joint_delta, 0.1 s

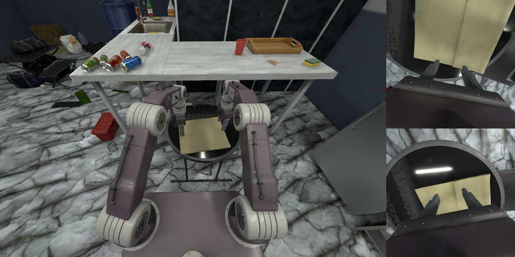R joints 1 52 56 0 71 82, 559 -192 623, 0 0 -100, -99 -13 0, 66. L joints -16 47 67 0 66 -67, 519 58 624, 0 0 -100, -99 -13 0, 66. Torso joints 317. Camera 20 -2 1225, 64 -1 -77, -2 -100 0

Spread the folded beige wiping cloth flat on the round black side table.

R504500501508491508500 L504500501504493505500
